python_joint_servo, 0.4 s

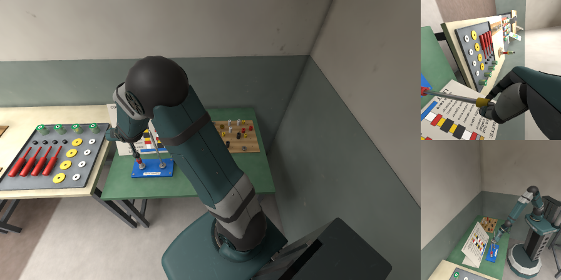R joints -14 30 116 -19 -54, 642 126 1013, 52 -37 -77, 58 81 0, 6, tips 15 31 124, 16 60 125, 6 44 67. Torso joints 700. Base. Head -36 52. Camera 1 129 1645, 50 -36 -78, -58 -81 0
arm.servo_j([-0.245, 0.526, 2.029, -0.325, -0.947])
arm.gripper.move(0.006)
arm.move_thumb(0.015, 0.031, 0.124)
arm.move_index(0.016, 0.060, 0.125)
arm.move_middle(0.006, 0.044, 0.067)
torso.move(0.700)
base.move(0.000, 0.000, 0.000)
head.move(-0.621, 0.902)

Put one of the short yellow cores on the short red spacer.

arm.servo_j([-0.245, 0.762, 1.998, -0.531, -0.948])
arm.gripper.move(0.000)
arm.move_thumb(0.016, 0.037, 0.123)
arm.move_index(0.017, 0.054, 0.124)
arm.move_middle(0.006, 0.044, 0.066)
